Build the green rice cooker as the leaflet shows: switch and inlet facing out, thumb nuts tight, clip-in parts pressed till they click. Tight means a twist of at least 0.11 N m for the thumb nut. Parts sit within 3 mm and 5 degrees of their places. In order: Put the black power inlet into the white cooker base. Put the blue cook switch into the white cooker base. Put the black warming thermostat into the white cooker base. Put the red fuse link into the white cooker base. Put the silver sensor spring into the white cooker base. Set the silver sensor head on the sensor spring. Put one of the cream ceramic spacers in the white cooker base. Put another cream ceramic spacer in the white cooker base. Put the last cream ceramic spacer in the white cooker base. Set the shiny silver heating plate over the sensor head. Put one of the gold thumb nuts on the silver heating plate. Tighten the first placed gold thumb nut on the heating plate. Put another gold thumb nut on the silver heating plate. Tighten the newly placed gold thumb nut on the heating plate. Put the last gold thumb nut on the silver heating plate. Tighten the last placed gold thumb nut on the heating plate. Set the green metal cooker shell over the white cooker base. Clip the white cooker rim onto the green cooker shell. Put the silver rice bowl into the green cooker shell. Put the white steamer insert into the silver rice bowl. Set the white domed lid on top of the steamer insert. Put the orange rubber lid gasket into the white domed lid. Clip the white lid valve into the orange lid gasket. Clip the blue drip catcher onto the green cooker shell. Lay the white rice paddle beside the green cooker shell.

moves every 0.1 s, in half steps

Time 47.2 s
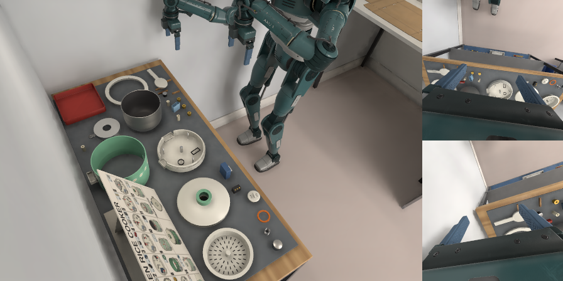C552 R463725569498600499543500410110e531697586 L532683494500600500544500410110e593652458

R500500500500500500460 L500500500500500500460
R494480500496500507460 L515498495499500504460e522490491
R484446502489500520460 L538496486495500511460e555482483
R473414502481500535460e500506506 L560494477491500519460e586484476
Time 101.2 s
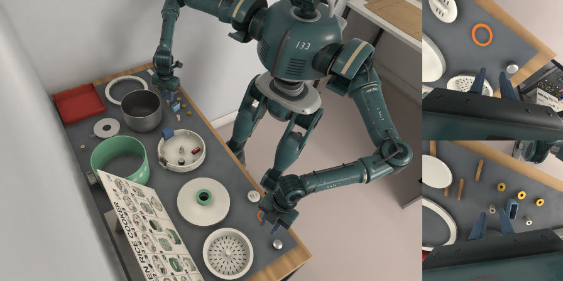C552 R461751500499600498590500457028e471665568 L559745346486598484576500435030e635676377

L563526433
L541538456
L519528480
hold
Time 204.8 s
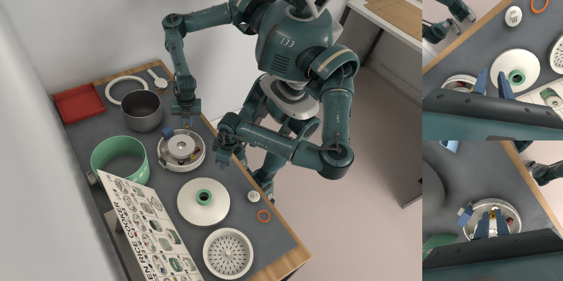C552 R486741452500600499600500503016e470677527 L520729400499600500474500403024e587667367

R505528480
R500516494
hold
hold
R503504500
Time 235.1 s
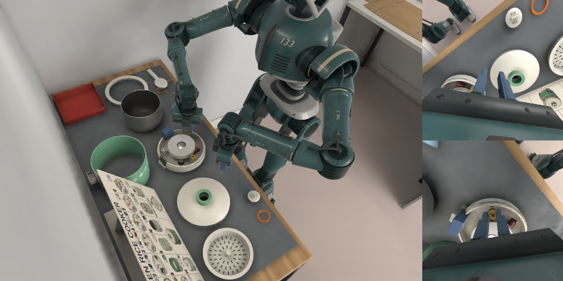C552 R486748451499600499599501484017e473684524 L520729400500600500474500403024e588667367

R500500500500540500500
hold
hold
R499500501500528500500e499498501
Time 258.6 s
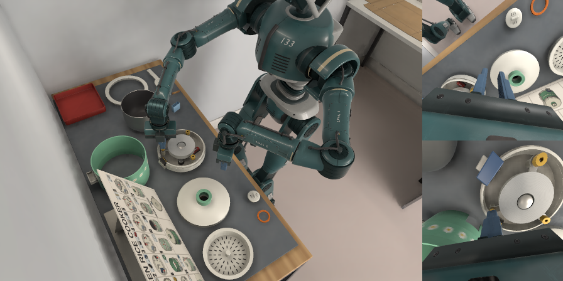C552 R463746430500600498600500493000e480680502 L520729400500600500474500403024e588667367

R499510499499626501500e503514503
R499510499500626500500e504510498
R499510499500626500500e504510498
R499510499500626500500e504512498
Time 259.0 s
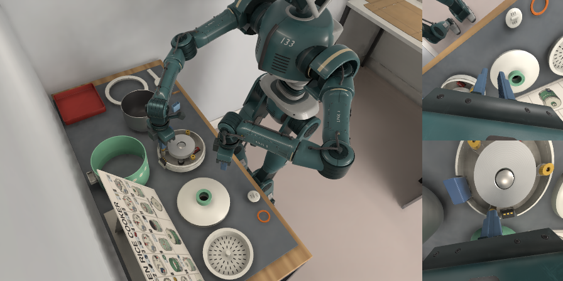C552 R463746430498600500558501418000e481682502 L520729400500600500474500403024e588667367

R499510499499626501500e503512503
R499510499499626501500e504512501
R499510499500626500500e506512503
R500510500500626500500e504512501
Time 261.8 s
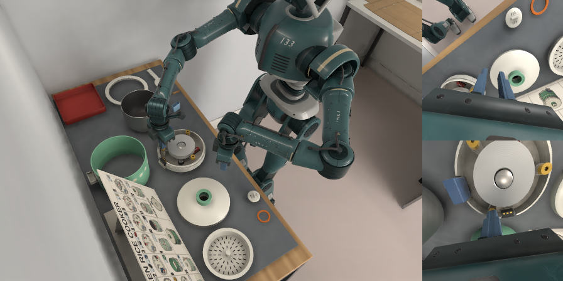C552 R463746430498600498574500432000e481682502 L520729400500600500474500403024e588667367

R499500501501378501500
R500500500500376500500
R500500500501376499500
R500500500500376500500e497490497
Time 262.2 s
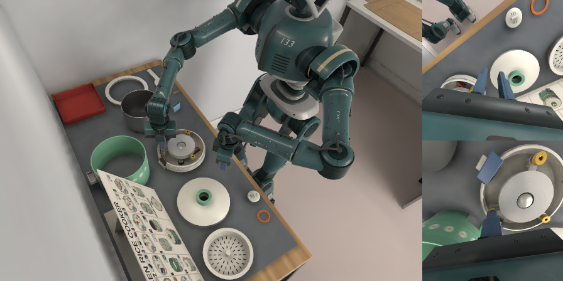C552 R463746430500600498599500514000e480681502 L520729400500600500474500403024e588667367

R500500500500378500500
R500500500500378500500
R500502500500376500500
R500502500500376500500e499492499
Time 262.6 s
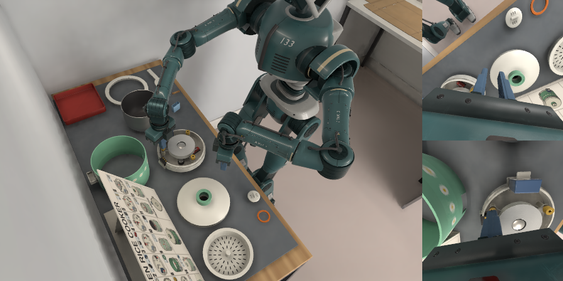C552 R463746430501600499552500585000e480679502 L520729400500600500474500403024e588667367

R499500501500376500500
R500498500500376500500
R500500500500376500500
R500500500500378500500
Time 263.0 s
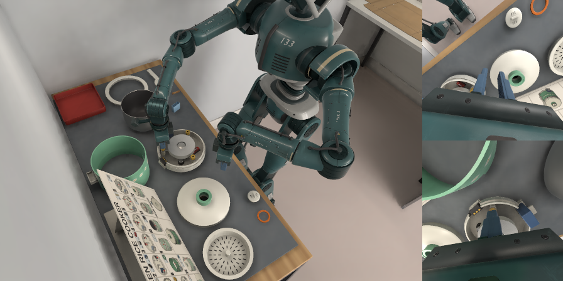C552 R463746430502600500466500594000e480678502 L520729400500600500474500403024e588667367

R500500500500382500500e499492499
R500500500500402500500
R500500500500426500500
R500508500500460500500
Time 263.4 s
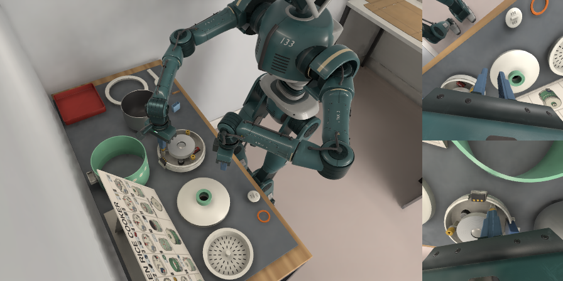C552 R463746430501600502413500549000e480677502 L520729400500600500474500403024e588667367

R500514500500490500500
R500512500500522500500
R500512500500552500500
R500512500500586500500
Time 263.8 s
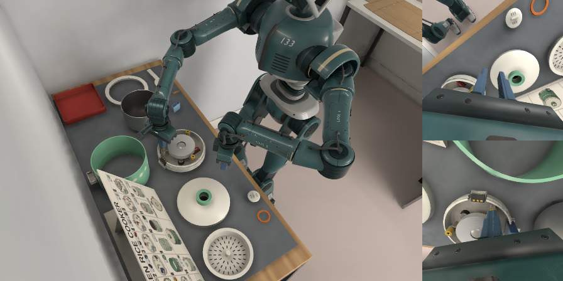C552 R463746430501600501419500558000e480678502 L520729400500600500474500403024e588667367

R500512500500610500500e501506501
R500512500500622500500e500500500
R500512500500626500500
R500512500500626500500
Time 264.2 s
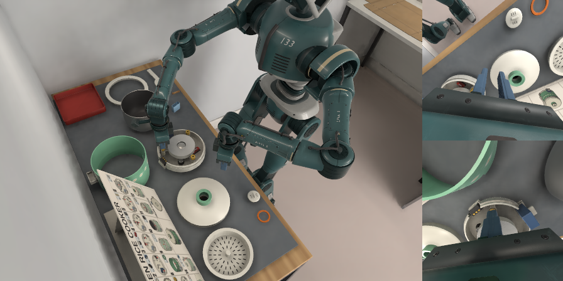C552 R463746430502600500487500599000e480678502 L520729400500600500474500403024e588667367

R500512500500626500500
R501512499500626500500
R500512500500626500500e503508500
R501512499500626500500e503506500
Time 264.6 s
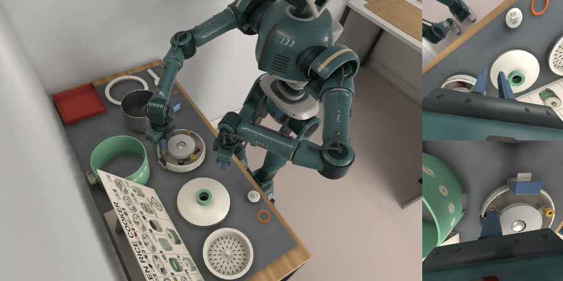C552 R463746430501600499569500573000e480680502 L520729400500600500474500403024e588667367

R501512499500626500500e503508500
R499512499500626500500e503510500
R499512499500626500500e504512501
R499512499500626500500e504512498
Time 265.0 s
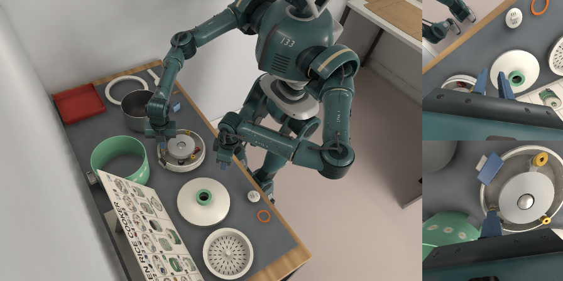C552 R463746430500600498600500493000e480681502 L520729400500600500474500403024e588667367

R499512499500626500500e504510501
R499512499500626500500e504512498
R499512499500626500500e504512501
R499512499500626500500e504512501
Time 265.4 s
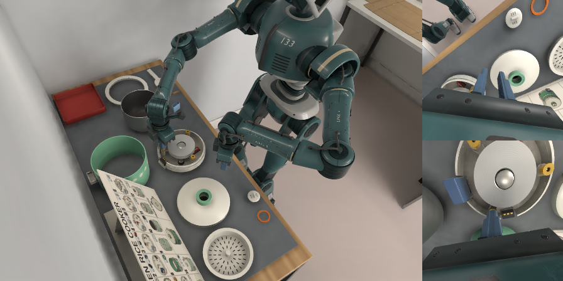C552 R463746430498600499558500418000e481682502 L520729400500600500474500403024e588667367

R499512499500626500500e504512501
R499512499500626500500e504512501
R497512500500626500500e504514501
R499512501500626500500e504514501
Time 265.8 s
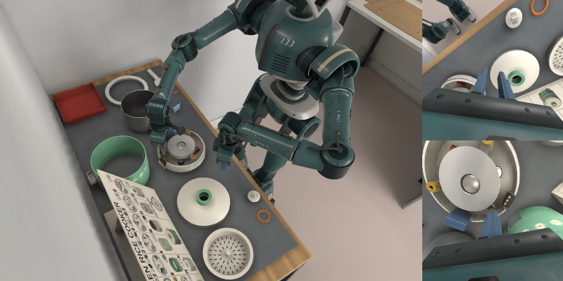C552 R463746430498600501473500404000e481684502 L520729400500600500474500403024e588667367

R500512500500626500500e504512501
R501512501500626500500
R501512499500624500500
R501512499500602500500
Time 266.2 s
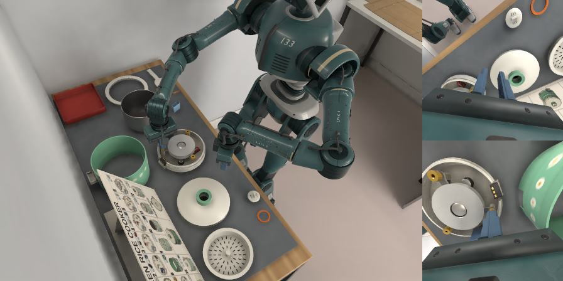C552 R463746430499600502409500459000e482686502 L520729400500600500474500403024e588667367

R501512499500576500500
R500506500500542500500
R501500499
R501498499500504500500
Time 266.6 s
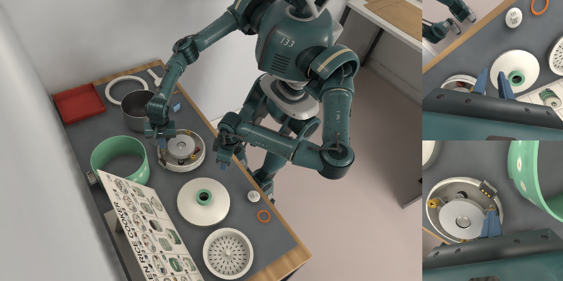C552 R463746430500600502400500492000e482687502 L520729400500600500474500403024e588667367

hold
hold
hold
R500500500500478500500
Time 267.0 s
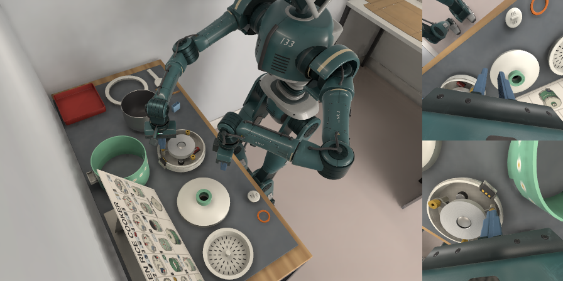C552 R463746430500600502400500492000e483687502 L520729400500600500474500403024e588667367

R500500500500450500500e496490502
R500500500500418500500
R499500499500396500500
R500500500500386500500
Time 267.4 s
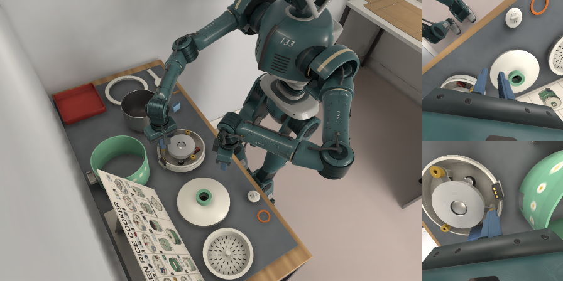C552 R463746430499600502424500435000e482685502 L520729400500600500474500403024e588667367

R500500500500384500500
R500500500500382500500e494486500
R499500501500382500500
R499500501500382500500
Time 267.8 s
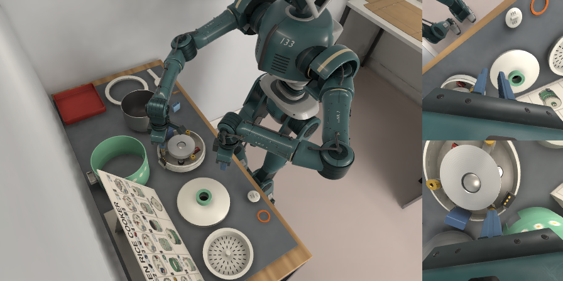C552 R463746430498600500498500400000e481683503 L520729400500600500474500403024e588667367

R500500500501386499500
R500500500500406500500
R500500500500432500500
R500500500500462500500
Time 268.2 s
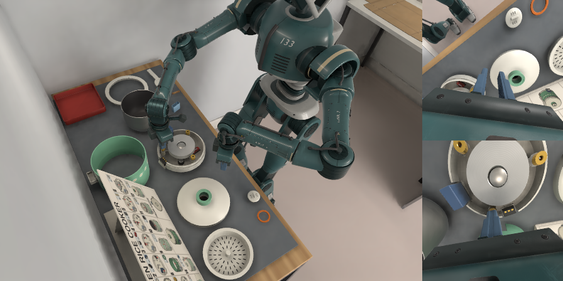C552 R463746430498600499552500415000e481683503 L520729400500600500474500403024e588667367

hold
R500500500
hold
R500500500500500500525
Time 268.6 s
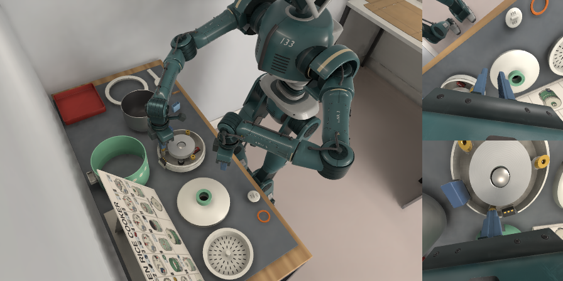C552 R463746430498600499557500418000e481683503 L520729400500600500474500403024e588667367

hold
hold
hold
hold
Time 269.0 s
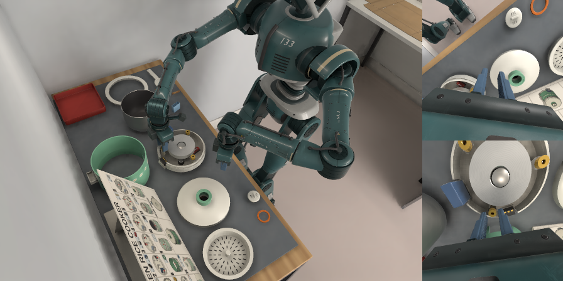C552 R463746430498600499558500418025e481683502 L520729400500600500474500403024e588667367

hold
R500502500
R500510500
R500516500
R500514500
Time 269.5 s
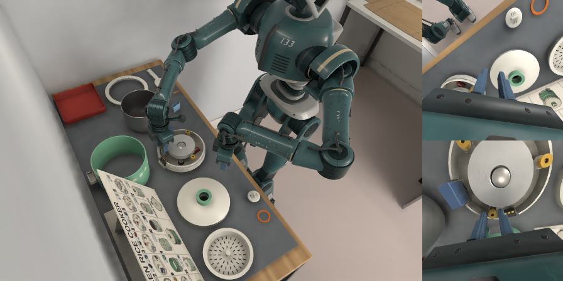C552 R463748430498600499557500418025e481683502 L520729400500600500474500403024e588667367

hold
hold
hold
R501500501500500500475
hold
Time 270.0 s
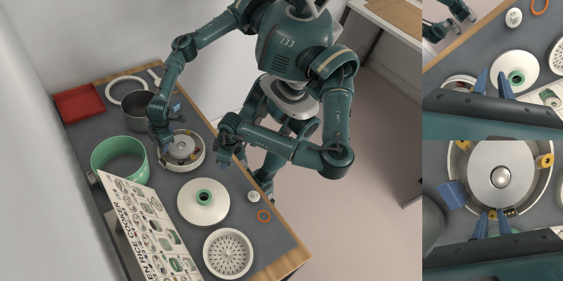C552 R463748430498600499558500418018e481684502 L520729400500600500474500403024e588667367

hold
R500500500
R500500500500522500500e499494499
R500500500500558500500
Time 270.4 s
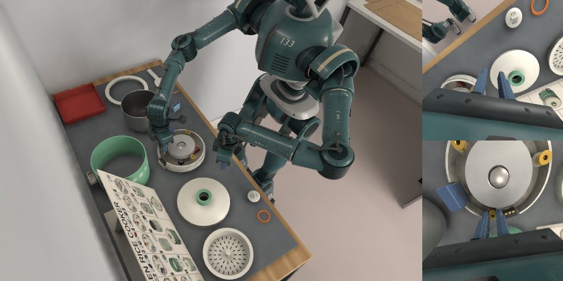C552 R463748430498600499549500413016e481683502 L520729400500600500474500403024e588667367

R500500500500566500500
R500500500500538500500
R500500500500512500500
hold
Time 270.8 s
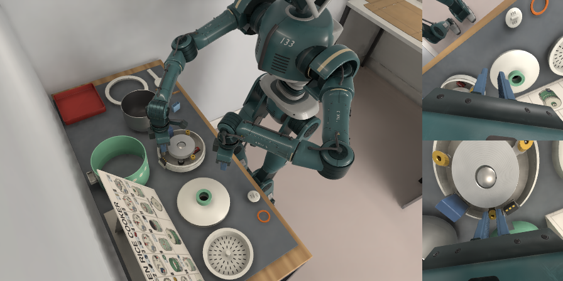C552 R463748430498600500527500404016e481684502 L520729400500600500474500403024e588667367

hold
R500500500500502500515
R500500500500502500508
hold
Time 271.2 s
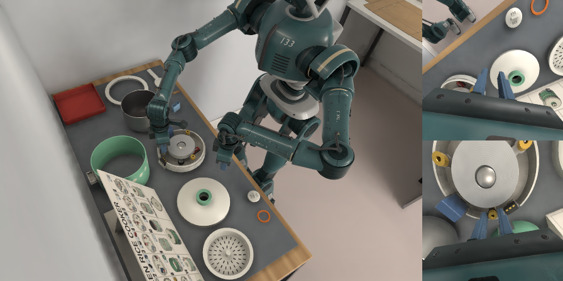C552 R463748430498600500526500403024e481684502 L520729400500600500474500403024e588667367

hold
R499486501 L485498505503502503500
R497462506 L457496514506508505500
R488442524 L424492525509514511500
R474436555500504500500 L398490536513520515500
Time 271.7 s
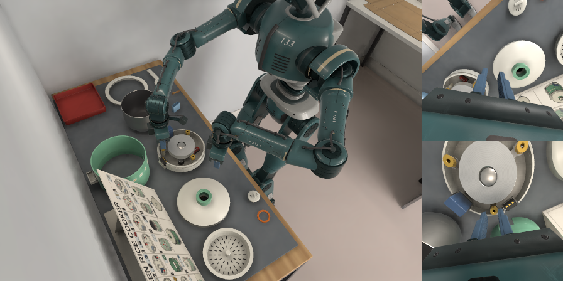C552 R462742432498600500526500403024e479681505 L512728403496600504469502405024e582668368

R457438583500506500500e455472584 L382488541515522519500e426506527
R448442602501508499500e458470598 L373486542516524524500e422504531
R444456615501508499500e465480607 L367484543515524525500
R443474622501508499500e475488611 L364484543514524526500
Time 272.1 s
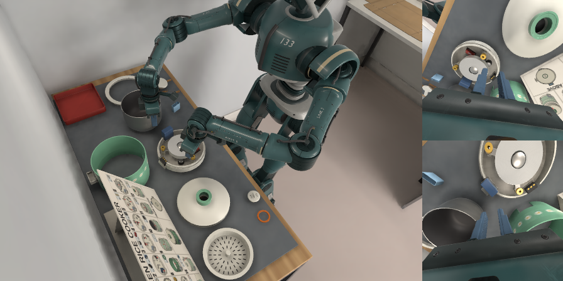C552 R452730452498600500521500402024e470676525 L486726412483597517453507412024e566669375

R442490626501508499500e485494612 L363486544514524526500
R441498628500508500500e494494609 L364484543512524528500
R439502627500508500500 L368486541512524528500
R440502625501508499500 L375488539509522528500
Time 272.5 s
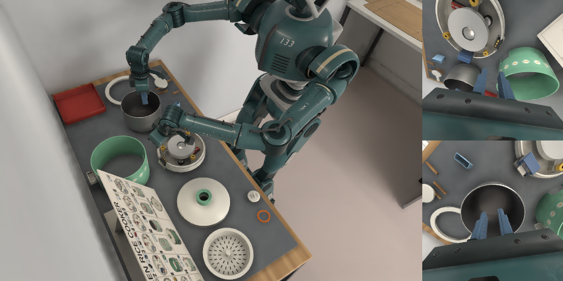C552 R440729478497600500515500401024e469675548 L458722421470591530437505422024e549672389

R442504624501508499500 L395504533508516524500
R440506625500508500500 L424524522505512518500
R440518622500508500500 L457530511503506511500
R442536618501508501500e519498559 L482518505500502506500
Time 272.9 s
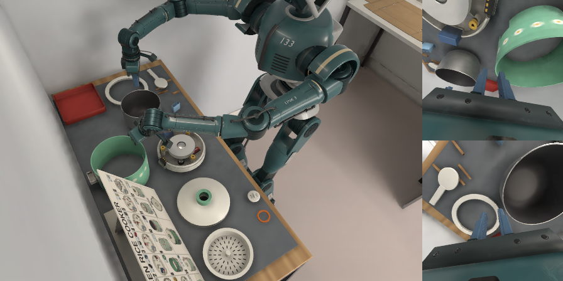C552 R428731504498600500509500400024e473674565 L442725427463585537430501429024e538676405

R444550615501508501500e516502545
R444554615500508500500e517506538
R447558612500508500500e514510526
R450558606500506500500
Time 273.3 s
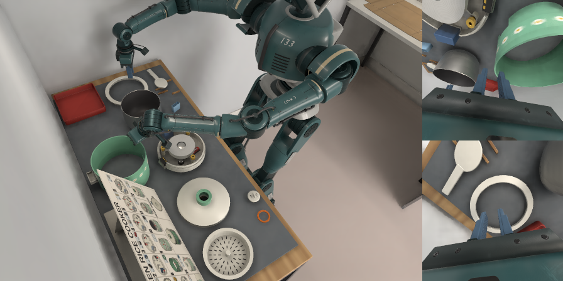C552 R417742528498600500504500400024e476675573 L441726427462585537430500429024e538676405

R459556588501506501500
R474556557
R487546529
R495524511
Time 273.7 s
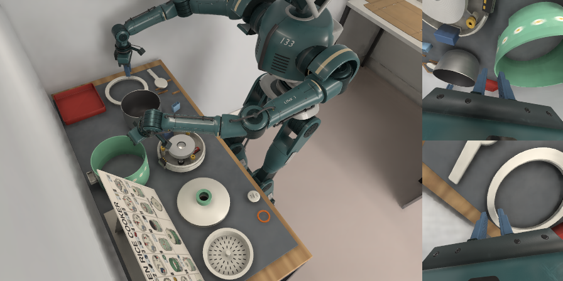C552 R411753542498600500501500400024e477679573 L441726427462585537430500429024e538676405

hold
hold
hold
hold
R500498497
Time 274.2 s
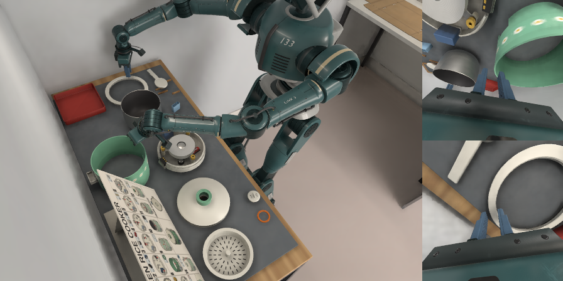C552 R411754542498600500501501400024e477679573 L441726427462585537430500429024e538676405

hold
hold
hold
R499500499500500500510 L498510496
L497520494500498500500
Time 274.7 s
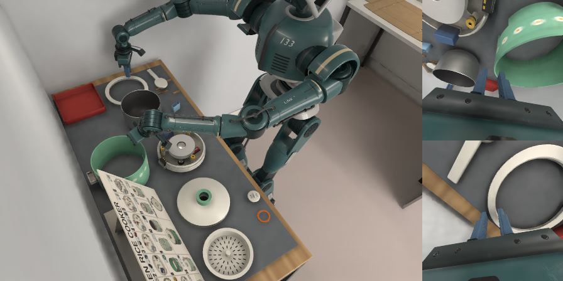C552 R411753542498600500501501400028e477679573 L441727426462585537430500429024e538676405

R500500500 L498530496
L499534499
L499536499
L500536500
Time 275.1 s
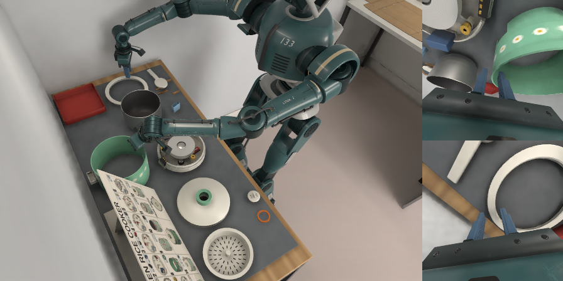C552 R411753542498600500501501400034e477679573 L441733426462585537430500428024e537679408

L500530500
L500522500
L500514500
hold
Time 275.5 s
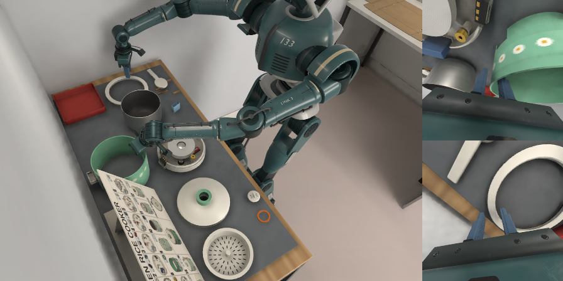C552 R411753542498600501501501400034e477679573 L441739426462585537430500428024e537681410

hold
hold
L500498500500500500476
hold
hold
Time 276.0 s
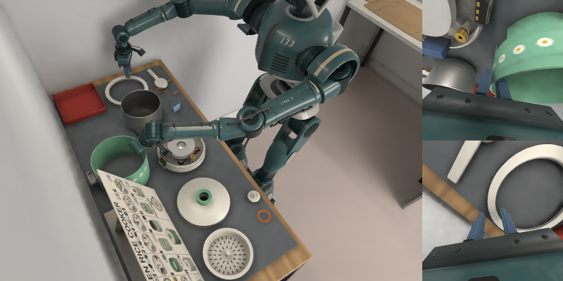C552 R411753542498600501501501400034e477679573 L441738426462585537430500428009e537681410

hold
hold
hold
L500490500
L500468500500498500500
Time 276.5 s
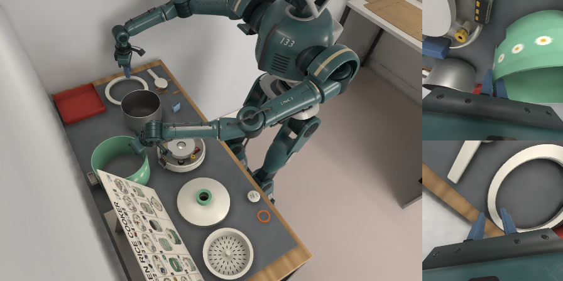C552 R411753542498600501501501400034e477679573 L441738426462585537430500428004e537681409

L492450509498488496500
L484448523497476492500
L477452542495462487500
L476454549494450483500e474456539
